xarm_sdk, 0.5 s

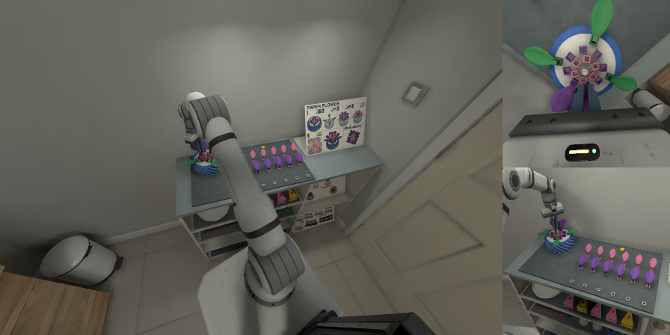R 732 -7 118, -2 -1 -100, -54 84 0, 7. Camera -8 109 724, 58 -35 -73, -51 -86 0
arm.set_servo_cartesian([731.5, -6.9, 118.5, 179.8, -1.3, -147.5])
arm.set_gripper_position(53)

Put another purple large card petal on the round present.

arm.set_servo_cartesian([730.4, -7.0, 112.7, 180.2, -1.2, -147.5])
arm.set_gripper_position(169)
